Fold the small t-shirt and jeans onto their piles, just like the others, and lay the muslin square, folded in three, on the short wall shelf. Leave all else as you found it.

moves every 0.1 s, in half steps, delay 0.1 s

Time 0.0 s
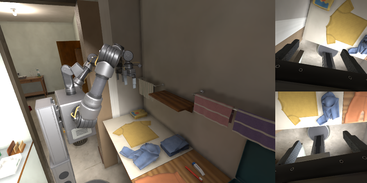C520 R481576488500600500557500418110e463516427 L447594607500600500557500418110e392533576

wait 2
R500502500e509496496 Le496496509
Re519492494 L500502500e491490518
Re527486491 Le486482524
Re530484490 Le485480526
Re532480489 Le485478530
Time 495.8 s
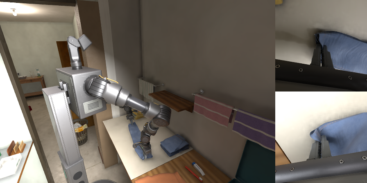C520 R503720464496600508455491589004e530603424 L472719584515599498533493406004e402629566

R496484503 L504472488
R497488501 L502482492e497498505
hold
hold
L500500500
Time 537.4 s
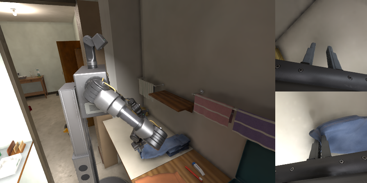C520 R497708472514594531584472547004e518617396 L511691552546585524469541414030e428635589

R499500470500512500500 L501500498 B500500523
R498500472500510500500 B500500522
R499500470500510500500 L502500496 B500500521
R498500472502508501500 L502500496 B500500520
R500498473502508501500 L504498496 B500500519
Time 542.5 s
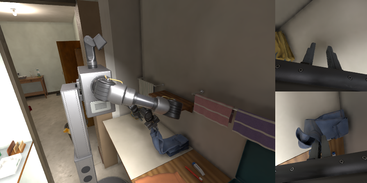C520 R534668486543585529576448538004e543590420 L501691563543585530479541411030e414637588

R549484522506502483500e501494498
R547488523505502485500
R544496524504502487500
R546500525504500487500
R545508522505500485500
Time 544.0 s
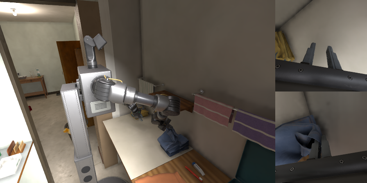C520 R566679502567565536557424530004e543590428 L501691563543585530479541411030e414636588

R535534520500500500500
R538540517499500502500
R538542519498500504500
R537544516497500505500
R532544516497500505500
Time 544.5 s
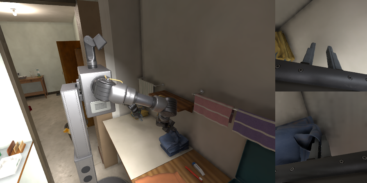C520 R575689507566567535559425531004e540595435 L501691563543585530479541411030e414637588

R531540513497500505500
R524536514497498505500e484518532
R520528510497500505500
R513522509498500504500
R507512504
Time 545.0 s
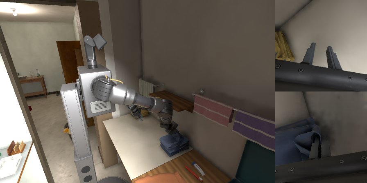C520 R581697510562570534563429532004e536600441 L501691563543585530479541411030e414636588

hold
hold
R502508501499500502500
R505518503498500504500
R505522503497500505500
R505520503497500505514
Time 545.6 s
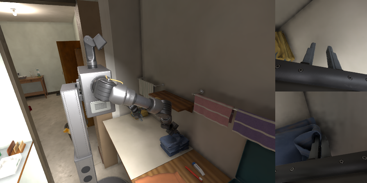C520 R582700511561572533564430533004e534603443 L501691563543585530479541411030e414636588

R504510504498500504504
R507500504500500500512
R505494503
R505490503500500500504
R505490503
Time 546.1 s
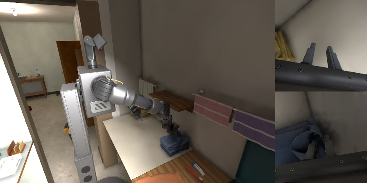C520 R583701512560573533565432534018e533603444 L501691563543585530479541411030e414636588

R507492504
R509496504
R513496506
R513496504
R511496505
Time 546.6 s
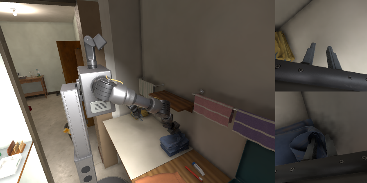C520 R586699513560573533565432534022e533602446 L501691563543585530479541411030e414636588

R504490502502500496500
R496482500503500495500
R488474492504500491500
R483470489504500491500
R479470487504500491500
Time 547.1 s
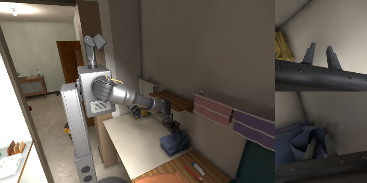C520 R585695512563570534562429533022e536600442 L501691563543585530479541411030e414636588

R477472488504500493500e517478479
R470480488501500498500
R467484486499500502500
R461488485497500505500
R460490482496500507500
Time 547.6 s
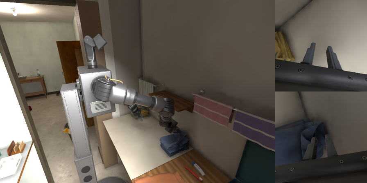C520 R578690509564568535560427532022e539595436 L501691563543585530479541411030e414637588

R466492483496500507500
R472494488497500505500
R483498494498500504500
hold
R500500500
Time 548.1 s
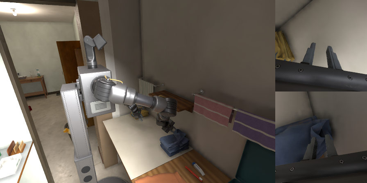C520 R571688506561572533564430533022e540594433 L501691563543585530479541411030e414637588

hold
hold
R494504499497500501495
R485510499497502501488
R476516499496502500500e493510514
R471520499496504500496
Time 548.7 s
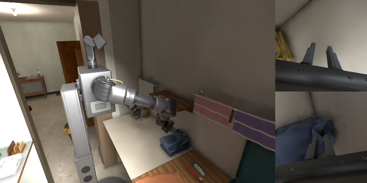C520 R570689506561572532564431534010e540596434 L501691563543585530479541411030e414637588

R470522498495504502500
R472522497495506502495
R477520497494504499500
R483522498494504499500
R495522497496504500500
